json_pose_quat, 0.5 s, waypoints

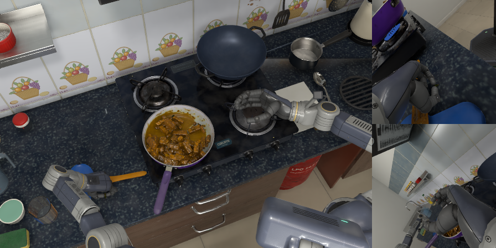R 484 -133 413, -7 100 -3, 100 7 5, 52, tips 15 13 124, 21 80 126, 4 80 125, -12 80 122, -27 83 109. L 568 343 11, 0 -4 -100, 9 100 -4, 0, tips 18 -35 106, 19 -54 108, 7 -44 65, -10 -41 57, -22 -41 52. Base. Camera -46 237 1351, 50 -18 -85, -37 -93 -2
{"right": {"position": [0.484, -0.133, 0.413], "rotation": [0.498, -0.478, -0.535, -0.487], "gripper": 0.052, "thumb": [0.015, 0.013, 0.124], "index": [0.021, 0.080, 0.126], "middle": [0.004, 0.080, 0.125], "ring": [-0.012, 0.080, 0.122], "little": [-0.027, 0.083, 0.109]}, "left": {"position": [0.568, 0.343, 0.011], "rotation": [0.000, -0.044, -0.999, 0.022], "gripper": 0.000, "thumb": [0.018, -0.035, 0.106], "index": [0.019, -0.054, 0.108], "middle": [0.007, -0.044, 0.065], "ring": [-0.010, -0.041, 0.057], "little": [-0.022, -0.041, 0.052]}, "base": [0.000, 0.000, 0.000]}

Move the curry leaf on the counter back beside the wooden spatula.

{"right": {"position": [0.485, -0.133, 0.413], "middle": [0.003, 0.080, 0.125], "ring": [-0.012, 0.081, 0.122], "little": [-0.027, 0.082, 0.109]}, "left": {"position": [0.581, 0.342, 0.031], "rotation": [0.000, 0.069, -0.997, 0.026], "thumb": [0.018, -0.039, 0.104], "index": [0.020, -0.050, 0.106], "ring": [-0.011, -0.041, 0.057], "little": [-0.021, -0.041, 0.052]}}
